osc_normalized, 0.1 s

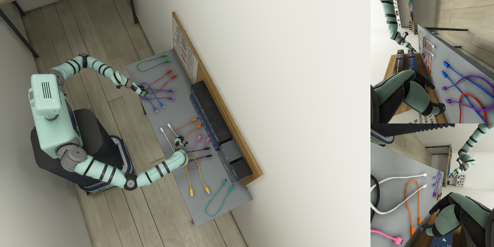R 635 -282 952, 67 22 -71, -31 95 0, 16, tips 12 19 105, 13 59 105, 6 36 63. L 526 125 954, 68 17 -71, -25 97 0, 23, tips 13 -14 105, 13 -64 106, 5 -37 62. Base. Camera 422 -733 2576, 15 32 -94, 93 -38 2

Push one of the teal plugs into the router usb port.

[0.000, 0.000, 0.000, 0.000, 0.000, 0.000, 0.60, 0.000, 0.000, 0.000, 0.000, 0.000, 0.000, 0.000, 0.000, 0.000, 0.000, 0.000, 0.000, 0.000, 0.000, 0.000, 0.53, -0.001, 0.058, 0.006, 0.000, -0.031, 0.006, -0.006, 0.000, 0.006, 0.000, 0.000, 0.000]
